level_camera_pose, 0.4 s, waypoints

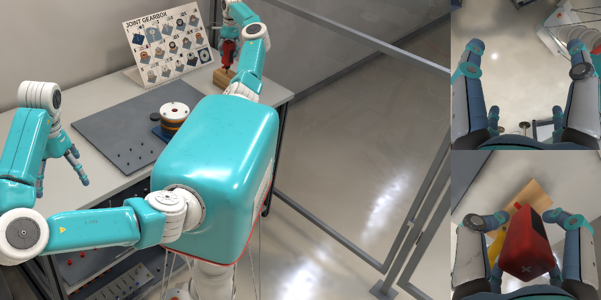R 70 918 1778, 0 100 0, 71 0 70, 62, tips 0 -38 123, 38 0 123, 0 38 123, -37 0 123. L -351 744 777, 0 100 0, 33 0 94, 126, tips 0 73 123, 73 0 123, 0 -73 123, -73 0 123. Base. Camera 1947, 4 64 77, 100 -6 0
R518729695500600500571500570062t500500500i500500500m500500500r500500500 L412686444500600500533500594126t500500500i500500500m500500500r500500500 B500500500

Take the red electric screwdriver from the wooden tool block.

R518729695500600500571500570037t500512500i488500500m500488500r511500500
